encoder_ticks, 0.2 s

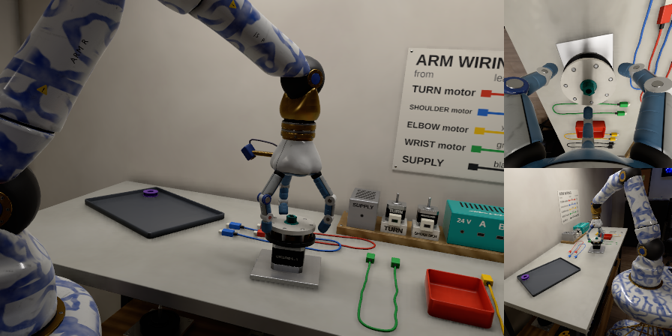R joints 60 22 0 98 0 59 -9, 288 -399 100, 0 -1 -100, 62 -78 1, 99, tips 0 -58 146, 50 29 146, -50 29 146. Torso joints 485. Base. Camera -427 -305 346, 98 -2 -21, -1 -100 6
2732,2300,2047,3167,2046,2721,1949,99,0,-58,146,50,29,146,-50,29,146,485,0,0,2048

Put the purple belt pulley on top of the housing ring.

2732,2298,2047,3165,2046,2725,1949,90,0,-50,146,44,25,146,-44,25,146,486,0,0,2048
